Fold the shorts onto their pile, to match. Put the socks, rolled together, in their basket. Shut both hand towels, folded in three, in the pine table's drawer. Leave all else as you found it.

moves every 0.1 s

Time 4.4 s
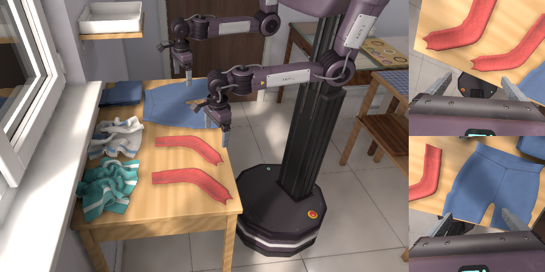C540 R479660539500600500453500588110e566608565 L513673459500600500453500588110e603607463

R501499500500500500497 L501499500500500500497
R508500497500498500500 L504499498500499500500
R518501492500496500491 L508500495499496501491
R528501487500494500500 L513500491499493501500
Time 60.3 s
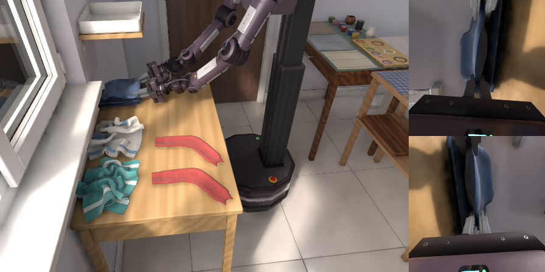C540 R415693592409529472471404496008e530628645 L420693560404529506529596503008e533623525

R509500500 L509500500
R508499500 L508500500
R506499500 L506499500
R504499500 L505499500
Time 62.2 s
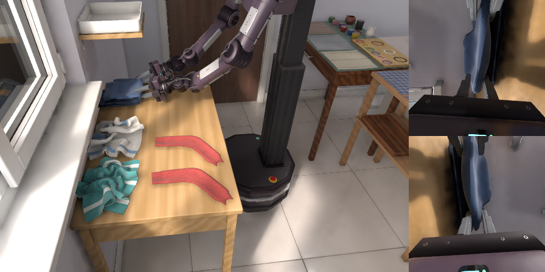C540 R418691591409529472471404496028e534629647 L422691560404529505529596503026e535623521

R507500503501500499500 L507500500500500498500
R513503503501500497496 L511501500500500498500
R516500503500500497500 L516501500500500498500
R519501504500500497500 L519502500500500497505
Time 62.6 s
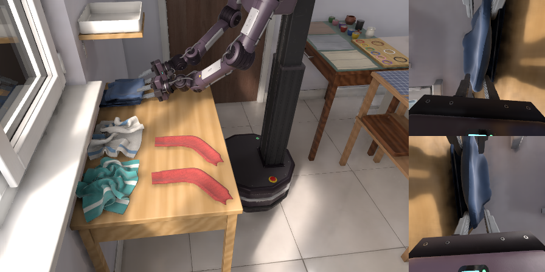C540 R422691592409532472468405496031e537630651 L426691560405531506531595503029e537623518

R519501504 L520501499500500497500
R518500505501500496500 L520502499501500495500
R518498506501500493500 L521500499501500493500
R519494505501500492505 L522497499501500491500
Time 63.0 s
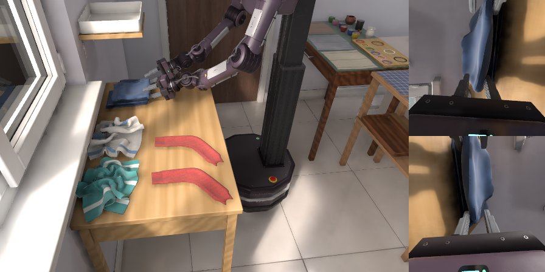C540 R430691595412538472462408495031e544631657 L434691560407537506537593504033e542623511

R521492505501500492500 L523494499501500491500
R521489504501500492500 L522490499501500491500
R520488504501500490500 L521487500501500490500e506489477
R519486505501500489505e514498511 L519485500501500489500
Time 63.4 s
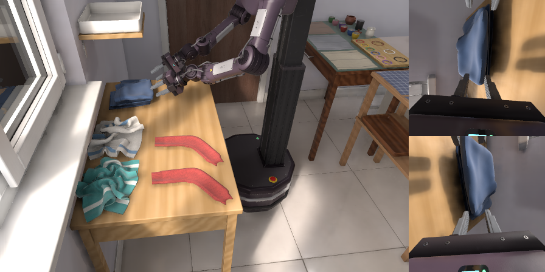C540 R439687596418550473449414493036e551630664 L444687559414550507551586506034e547619501

R518483506501500489497 L518483500501500489500
R516483505501500490500 L516484500501500490500
R512487504501500493500 L512486500501500493500
R508492502500500496500 L507491500501500496500
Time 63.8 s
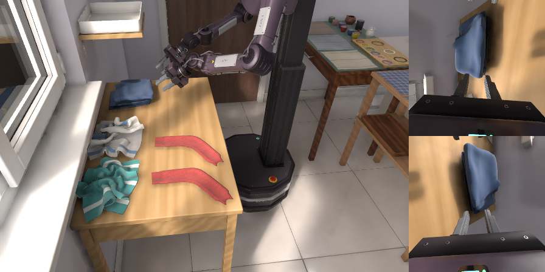C540 R446680599426562474438422492033e556629668 L451681559422562507563578507034e550615493

L503496500
hold
L501500501
hold
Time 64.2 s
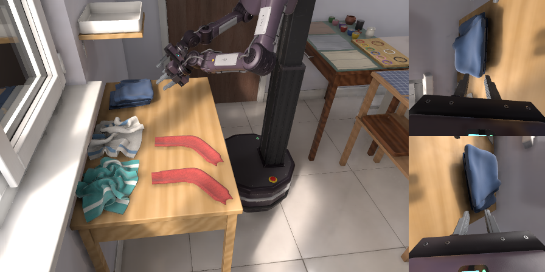C540 R446680599427563474436423492033e556629669 L451680559423563508564577508034e550615492

hold
hold
R501505498500500500494 L500505502500500499493
R500512495500500499483 L499512504500500499483
R497516494 L497516505500500499500
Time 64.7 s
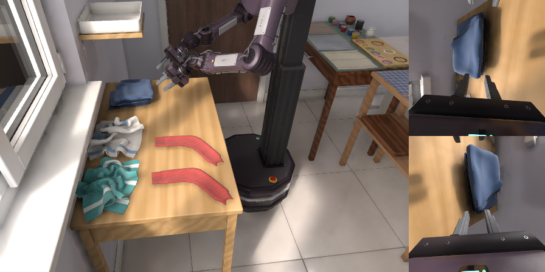C540 R446682598427564474436424492033e555629667 L451683560424564508565576508034e549616494

R495519493500500499475 L496519506500500499475
R495520494500499498500 L496519505500500499500
R494519495500499498485 L495518504500500499478
R493518497 L494518501500500499500
